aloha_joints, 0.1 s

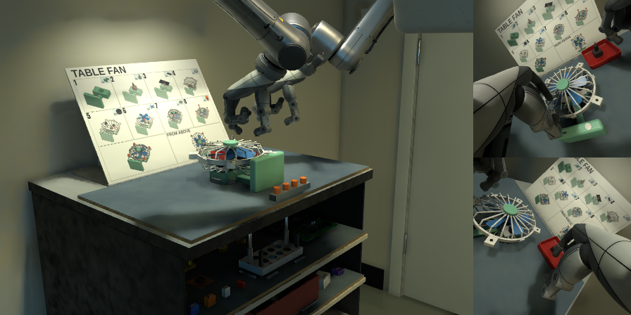R joints 79 57 -121 99 8 -13 93, 647 -196 114, 0 1 -100, 79 61 1, 22, tips 15 24 122, 17 78 123, 7 47 80, -11 44 71. L joints 90 22 -118 114 43 -79 148, 551 -16 128, 1 -1 -100, -95 -32 0, 17, tips 16 -27 122, 18 -74 124, 7 -47 80, -11 -43 72. Torso joints 839. Camera -245 675 346, 75 -62 -25, -64 -77 -2
[1.572, 0.383, -2.054, 1.991, 0.758, -1.373, 2.581, 0.16, 0.016, -0.027, 0.122, 0.018, -0.074, 0.124, 0.007, -0.047, 0.080, -0.011, -0.043, 0.072, 1.385, 0.990, -2.118, 1.720, 0.146, -0.234, 1.620, 0.22, 0.015, 0.024, 0.122, 0.017, 0.078, 0.123, 0.007, 0.047, 0.080, -0.011, 0.044, 0.071, 0.839]

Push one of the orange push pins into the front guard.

[1.553, 0.346, -2.016, 2.114, 0.851, -1.549, 2.771, 0.14, 0.016, -0.029, 0.122, 0.018, -0.072, 0.123, 0.006, -0.047, 0.080, -0.011, -0.043, 0.071, 1.398, 0.994, -2.126, 1.729, 0.151, -0.234, 1.621, 0.22, 0.015, 0.024, 0.122, 0.017, 0.078, 0.123, 0.007, 0.047, 0.079, -0.011, 0.044, 0.071, 0.834]
